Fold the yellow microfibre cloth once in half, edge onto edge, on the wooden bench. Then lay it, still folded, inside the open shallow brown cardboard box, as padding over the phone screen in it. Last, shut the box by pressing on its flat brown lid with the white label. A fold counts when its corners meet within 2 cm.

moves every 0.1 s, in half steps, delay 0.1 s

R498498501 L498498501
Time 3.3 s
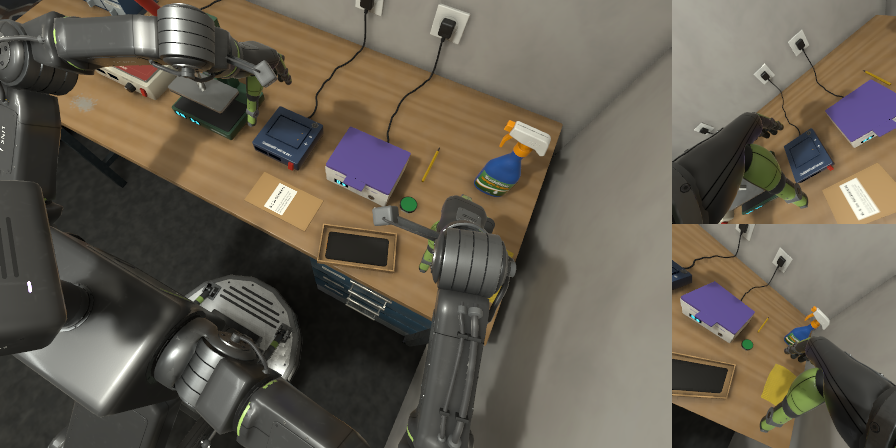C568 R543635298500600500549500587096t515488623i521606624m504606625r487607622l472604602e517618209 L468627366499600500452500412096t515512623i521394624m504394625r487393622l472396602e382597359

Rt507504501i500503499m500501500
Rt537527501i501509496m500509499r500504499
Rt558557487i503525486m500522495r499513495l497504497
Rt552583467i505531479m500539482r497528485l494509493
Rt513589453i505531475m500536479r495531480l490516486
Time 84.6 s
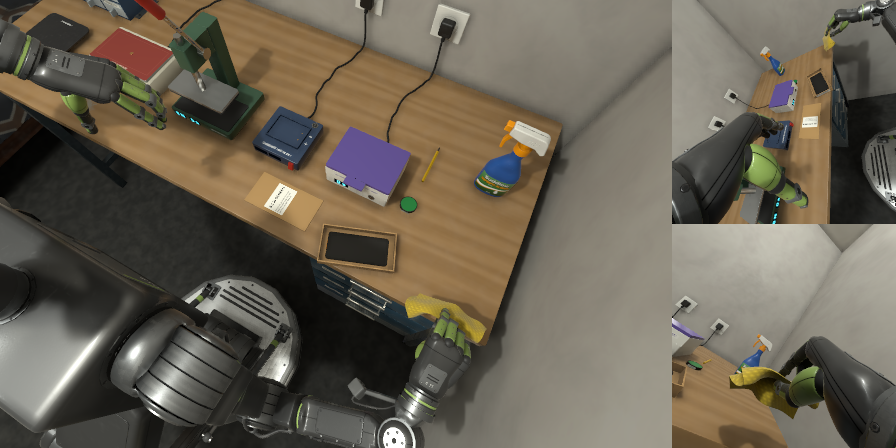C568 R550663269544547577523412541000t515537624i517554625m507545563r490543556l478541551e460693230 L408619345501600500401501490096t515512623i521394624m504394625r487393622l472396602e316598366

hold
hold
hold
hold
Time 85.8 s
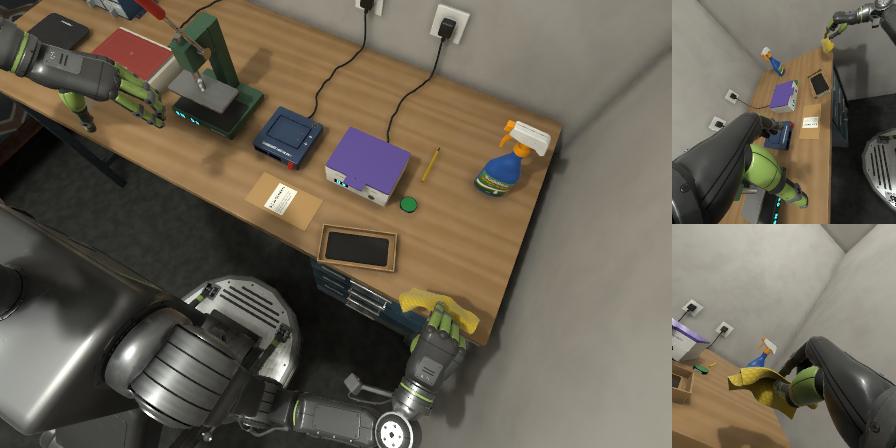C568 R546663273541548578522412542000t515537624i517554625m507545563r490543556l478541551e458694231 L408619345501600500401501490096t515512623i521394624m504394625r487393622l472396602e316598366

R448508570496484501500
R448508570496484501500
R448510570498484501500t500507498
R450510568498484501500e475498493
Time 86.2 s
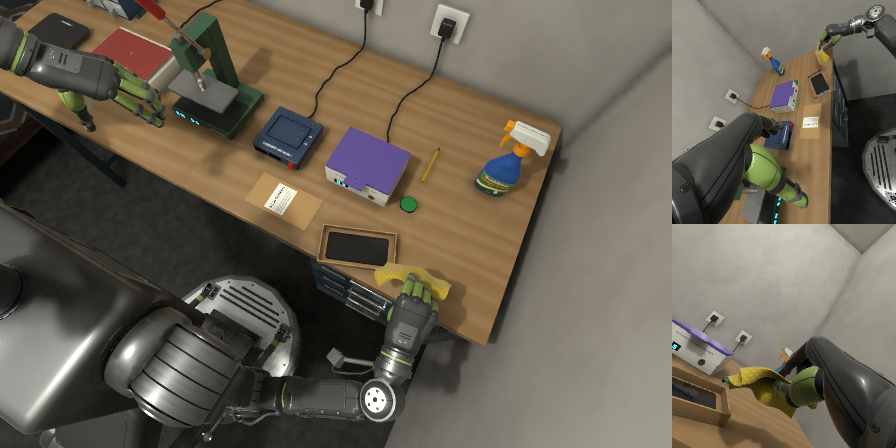C568 R533666290530550581517413547000t516537624i517554625m507545563r490543556l478541551e450695237 L408619345501600500401501490096t515512623i521394624m504394625r487393622l472396602e316598366

R448512568498484501500e481492458
R447514566498484501500e490488440
R447514566498484501500i501493498e500486439
R448514564499486502500e512484444
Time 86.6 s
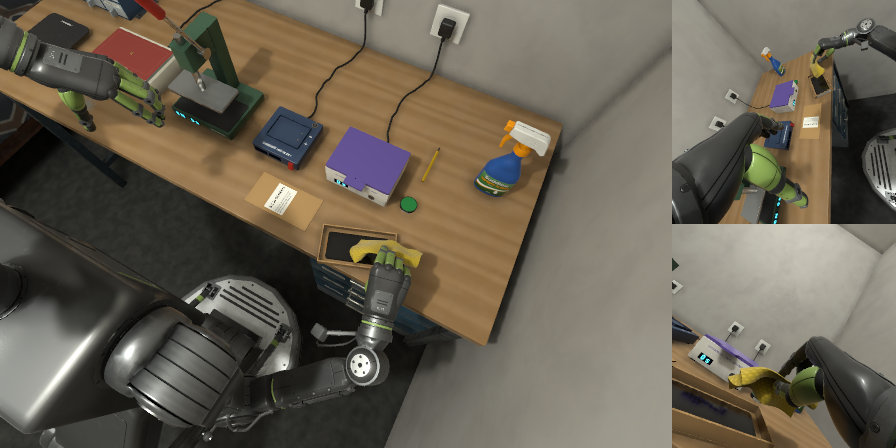C568 R521669305520552583512414550000t515537624i517554625m507545563r490543556l478541551e447692226 L407619345501600500401501490096t515512623i521394624m504394625r487393622l472396602e316598366

R453514558498488501500e520486450
R462510547498490501500e526488461
R479506525t501508498e518492478
Re506498494
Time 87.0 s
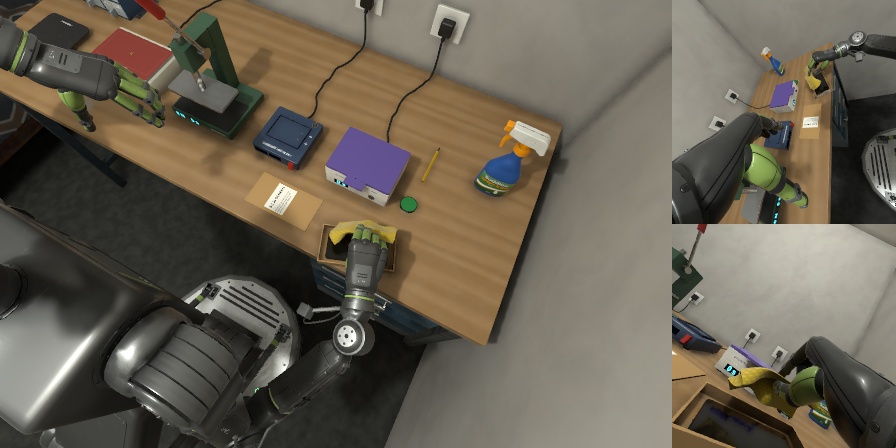C568 R512671316513553584508415552000t515537624i517554625m507545563r490543556l478541551e451690219 L407619346501600500401501490096t515512623i521394624m504394625r487393622l472396602e316598366

hold
Ri501493497
hold
hold
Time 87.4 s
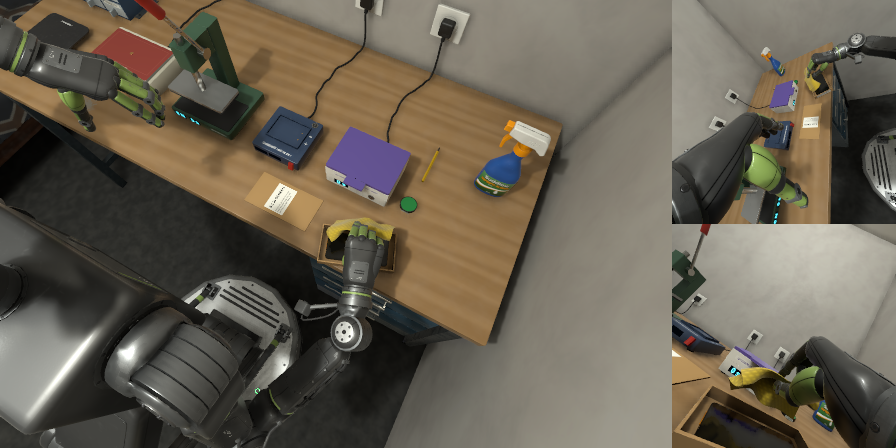C568 R511672317513553584508415552000t516537624i517554625m507545563r490543556l478541551e452690218 L408619345501600500401501490096t515512623i521394624m504394625r487393622l472396602e316598366

R502500499
hold
R502500499
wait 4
R488504516e505496494
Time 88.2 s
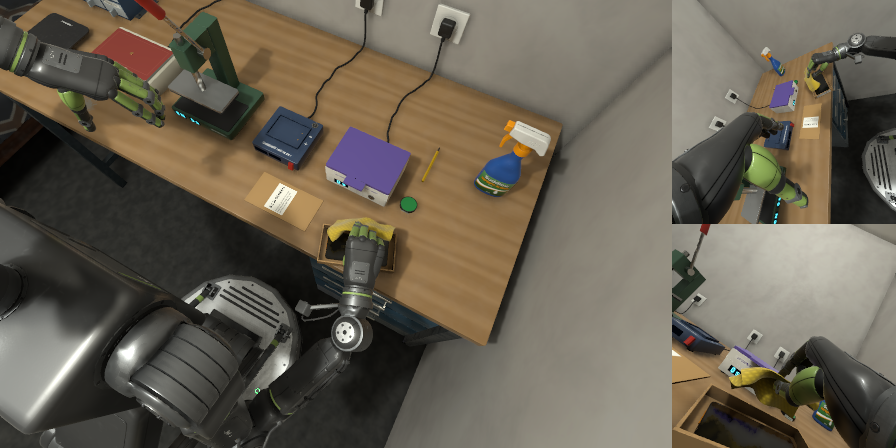C568 R511672317513553584508415552000t516537624i517554625m507545563r490543556l478541551e452690218 L408619345501600500401501490096t515512623i521394624m504394625r487393622l472396602e316598366

R478510530e510492486
R478520524496500501500e514488477
R485528511492500500500e518486469
R494526495486500502500
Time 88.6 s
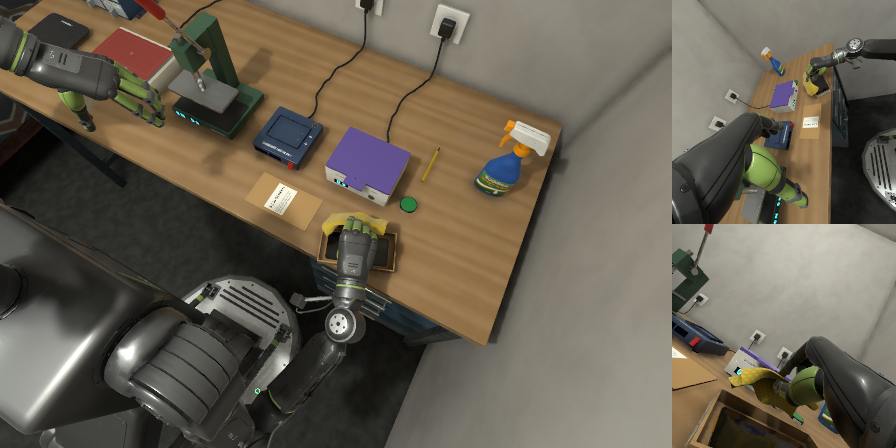C568 R507675321513555583508416554000t516537624i517554625m507545563r490543556l478541551e454688213 L407619346501600500401501490096t515512623i521394624m504394625r487393622l472396602e316598366

R503522482482500503500
R507518475480500504500
R506516473478500505500
R507514475476498503500
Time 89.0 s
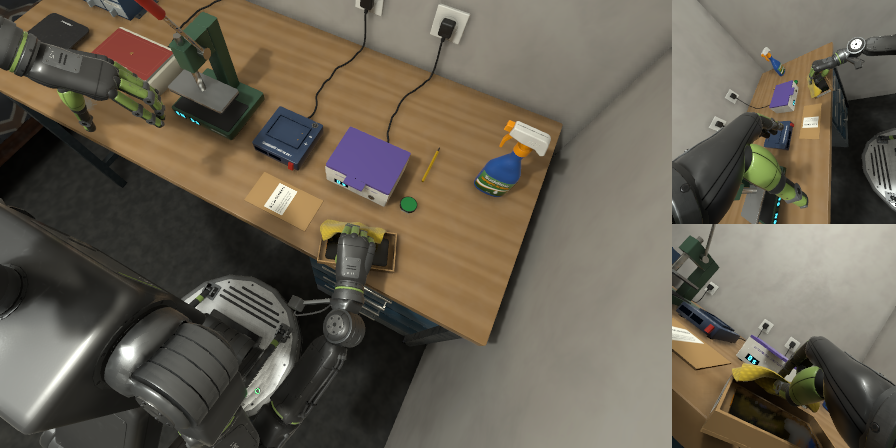C568 R508681317511566575510425565000t516537624i517554625m507545563r490543556l478541551e458684207 L408619345501600500401501490096t515512623i521394624m504394625r487393622l472396602e316598366

R506512477474498504500
R506512477470500505500
R506512479468500506500
R507510483472500504500
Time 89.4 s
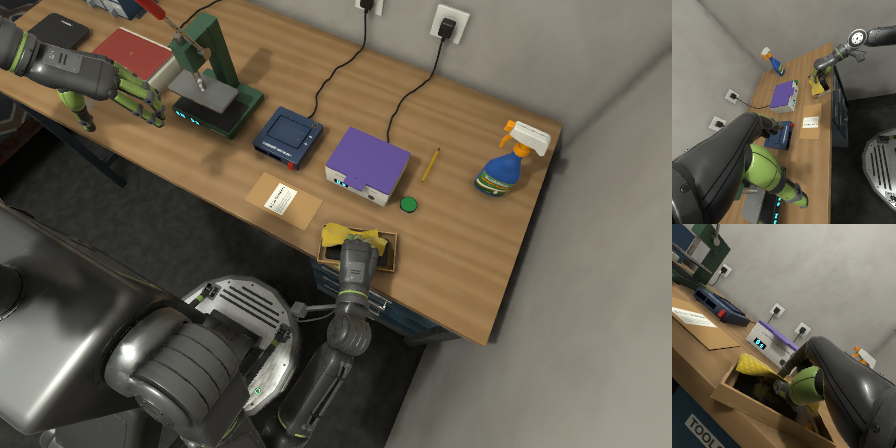C568 R508684312509578562512438577000t516537624i517554625m507545563r490543556l478541551e463682204 L408619345501600500401501490096t515512623i521394624m504394625r487393622l472396602e316598366

R505506488478500503500
R502504493486500502500
hold
hold
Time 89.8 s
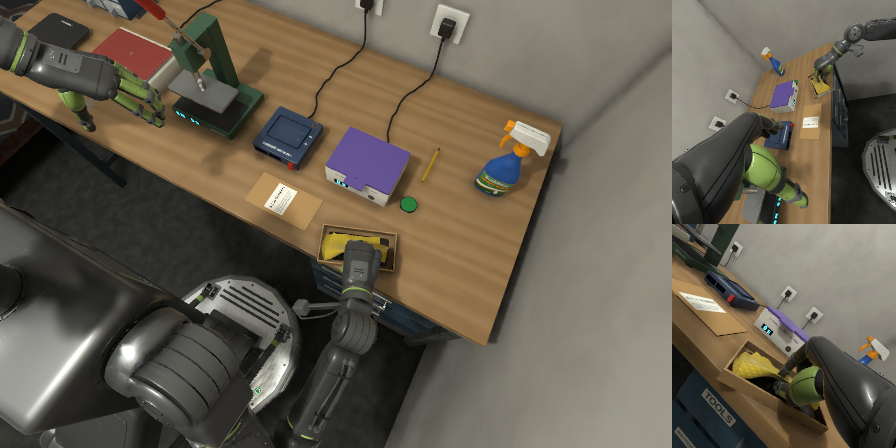C568 R510686308507588548513452587000t516537624i517554625m507545563r490543556l478541551e469680203 L408619345501600500401501490096t515512623i521394624m504394625r487393622l472396602e316598366

hold
hold
hold
R499498502
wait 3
Rt500507498i501494498m500500501r499500501
R500498500t500501499i500501500m500499505r500499502l500499501
R500496500t500494500i499508500m500499509r500498505l501498506
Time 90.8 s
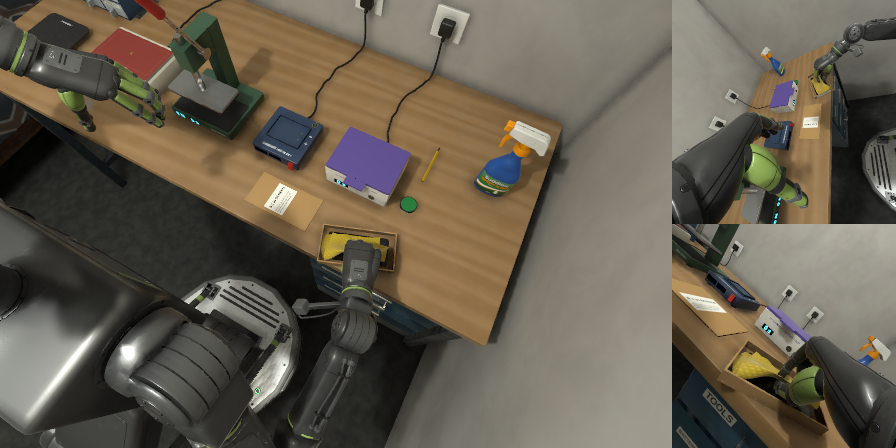C568 R509686308507588548513452587000t516537624i517554625m507545563r490543556l478541551e469680203 L408619345501600500401501490096t515512623i521394624m504394625r487393622l472396602e316598366

R500494500t499492500i498510500m500499506r500497508l500498505
Rt499492500i498509500r500498507
R501496502t500496500m500500502l500500502
R501496502i500502500r500500502
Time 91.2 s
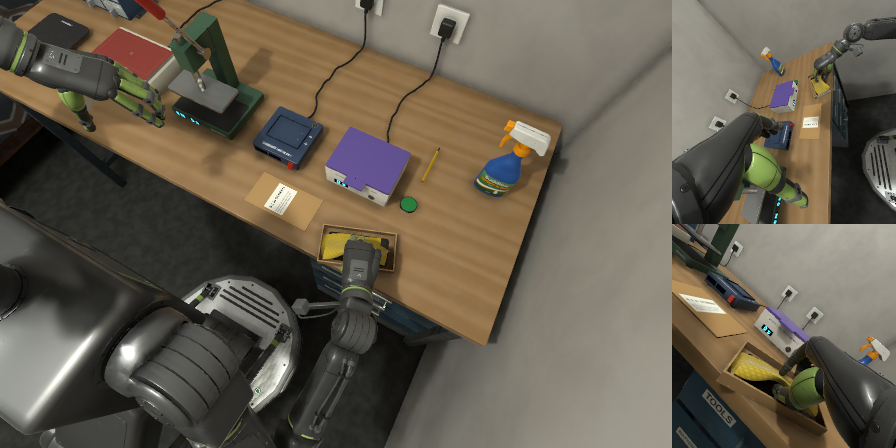C568 R509685308507588548513452587009t515530624i515564625m507544571r490540564l478539556e470680203 L408619345501600500401501490096t515512623i521394624m504394625r487393622l472396602e316598366

R500496500r500500502l501500502
Rm499500502
Rl500500502
hold
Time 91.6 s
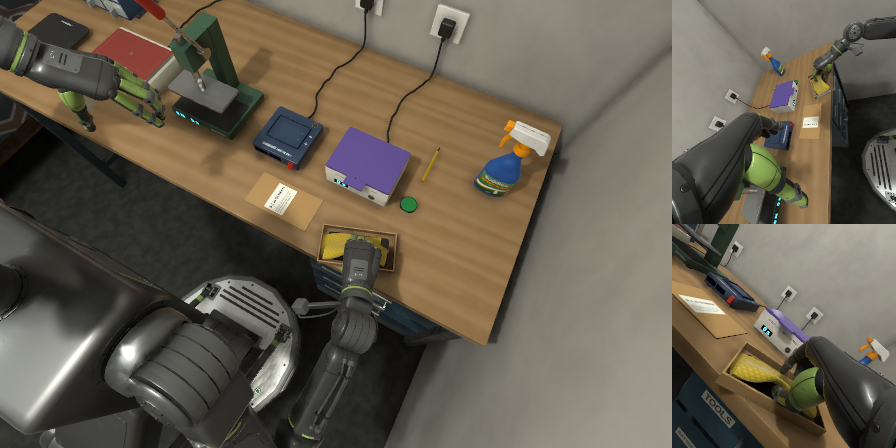C568 R509685308507588548513452587010t515529624i515565625m506544574r490540566l478539559e470680203 L408619345501600500401501490096t515512623i521394624m504394625r487393622l472396602e316598366

Rm500500501l500500501
Ri500499500
hold
R499494496
R498486486
R497480478
R495476476
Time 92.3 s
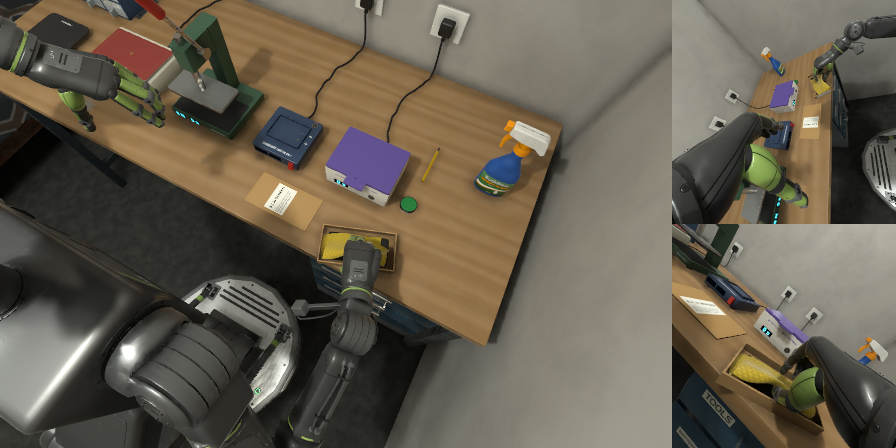C568 R509684307507588548513452587010t515529624i516564625m506543574r490540566l478539559e469679202 L408619345501600500401501490096t515512623i521394624m504394625r487393622l472396602e316598366

R495474478
R498472480
R498478486
R498488494
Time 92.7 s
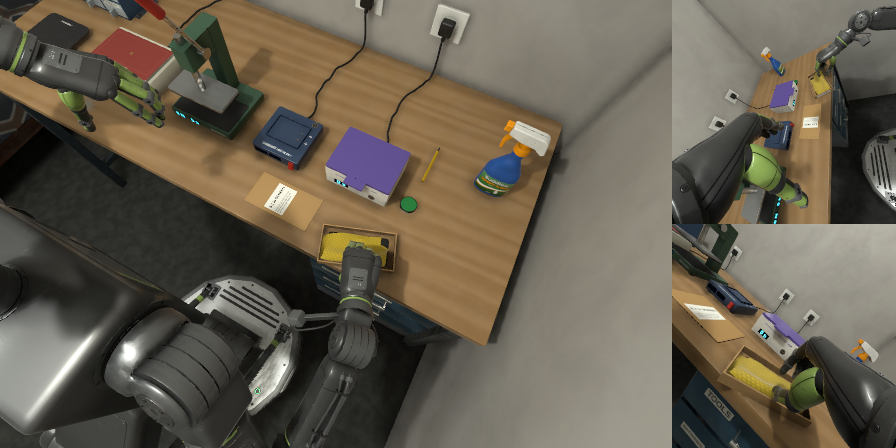C568 R508678302507588548513452587010t515529624i516564625m506543574r490540566l478539559e469677198 L408619345501600500401501490096t515512623i521394624m504394625r487393622l472396602e316598366

hold
hold
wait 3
R502500499
hold
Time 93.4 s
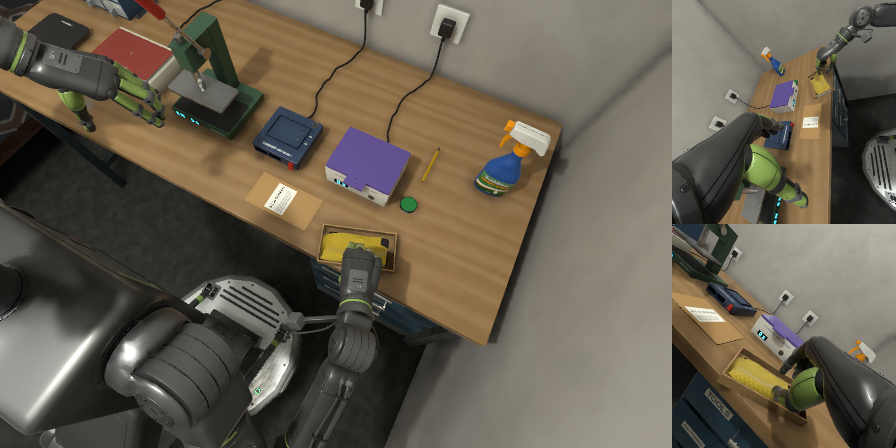C568 R508677301507588548513452587010t515529624i516564625m506543574r490540566l478539559e469676198 L408619345501600500401501490096t515512623i521394624m504394625r487393622l472396602e316598366

hold
hold
R501496502e495500506 L500496500
R501482502e495488506 L500484500e502482501
R500466500e498470501 L501466502e502468501
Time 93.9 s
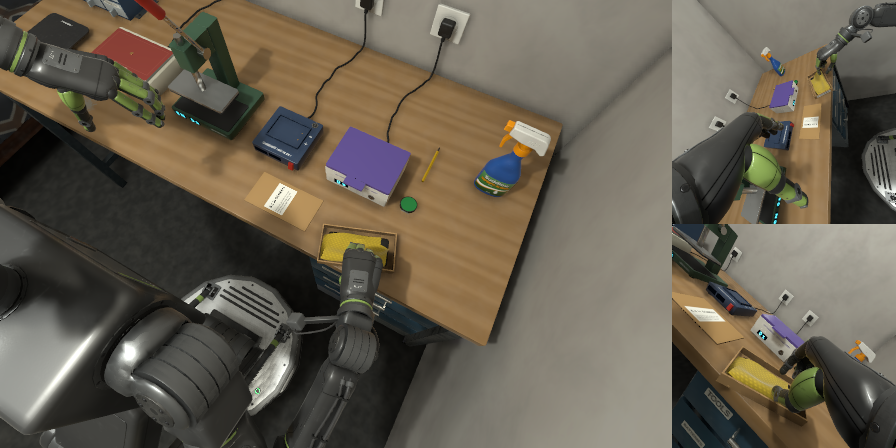C568 R508676301507588548513452587010t515529624i516564625m506543574r490540566l478539559e469675198 L408618345501600500401501490096t515512623i521394624m504394625r487393622l472396602e316597366

R500454500e502458499 L501452502e502456501
R500448500e506454500 L500446500e504450501
R500448500e504456501 L500448500e502452501
R500454500e502458499 L501454502e502456499
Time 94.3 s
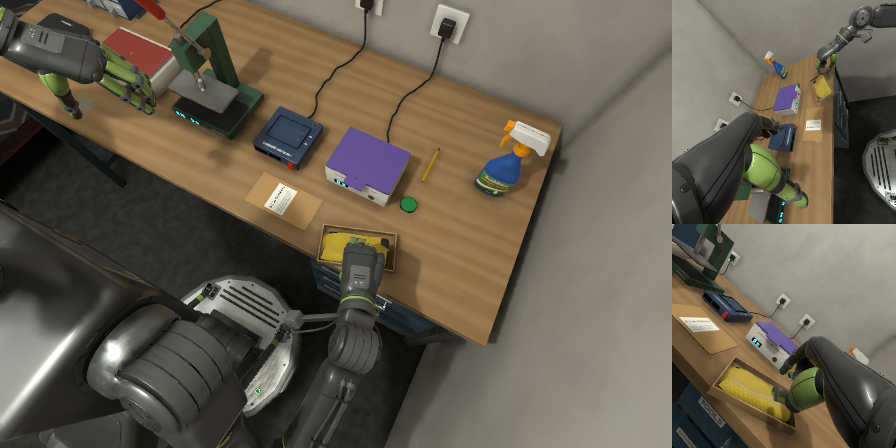C568 R508666301507588548513452587010t515529624i516564625m506543574r490540566l478539559e470665198 L408607345501600500401501490096t515512623i521394624m504394625r487393622l472396602e317587366

R501460502e500460500 L501460502e500460500
R501464502e496460499 L500466500e500462500
R500474500e489464499 L500476500e496466499
Re491480499
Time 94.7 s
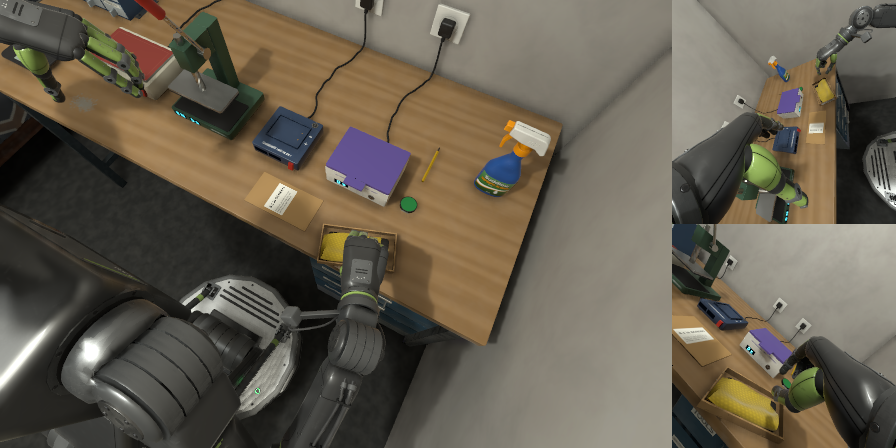C568 R508657301507588548513452587010t515529624i516564625m506543574r490540566l478539559e469657198 L408599345501600500401501490096t515512623i521394624m504394625r487393622l472396602e316578366

L498498501
hold
L500496500
hold
